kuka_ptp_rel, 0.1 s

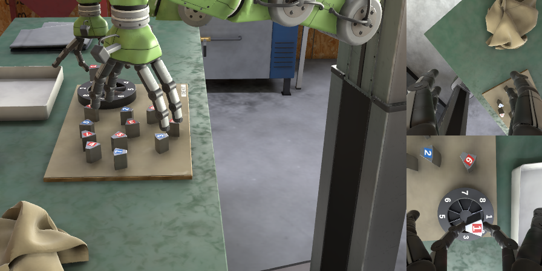R joints 26 30 4 75 131 143 119, 547 -391 112, 3 11 -99, 95 -32 -1, 126, tips 18 -98 131, 18 104 128, -18 22 148, -18 -23 148. L joints 12 13 85 17 116 152 -126, 565 299 301, 0 0 -100, 64 -77 0, 126, tips 18 74 147, 18 -74 147, -18 -74 147, -18 74 147. Torso joints 839. Base. Camera 737 1212 739, -27 -84 -47, -95 30 1

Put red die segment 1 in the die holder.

R: PTP_REL {A1 0.24, A2 0.13, A3 -0.15, A4 -0.12, A5 0.41, A6 -0.39, A7 0.39}
